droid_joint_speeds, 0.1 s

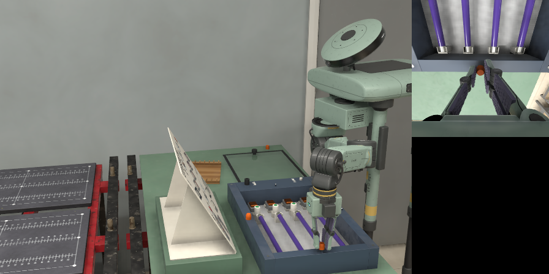R joints -76 105 85 46 82 104 133, 632 523 919, 0 0 -100, -97 26 0, 16. Torso joints 556. Base. Camera 1447 1579 1675, -38 -87 -32, -91 41 -2

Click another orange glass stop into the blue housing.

[0.02, 0.00, 0.00, -0.01, 0.00, 0.00, -0.01, 1.00, 0.000, 0.000, 0.000, 0.00]
